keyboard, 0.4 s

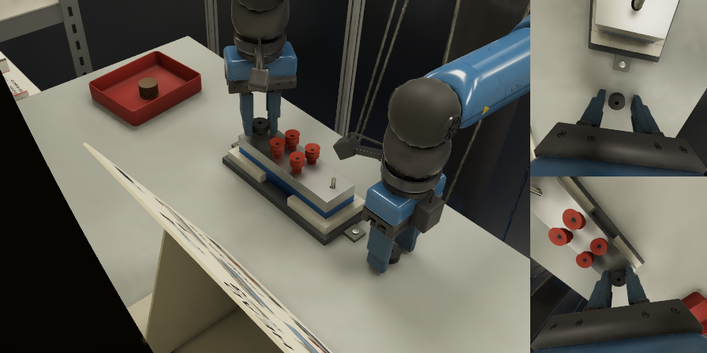R -3 531 708, 0 100 0, -98 0 -18, 27. L 174 592 512, 0 100 0, 76 0 65, 46. Base. Camera 608, 1 67 74, 100 -1 0

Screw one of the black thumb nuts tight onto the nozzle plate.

R> z15
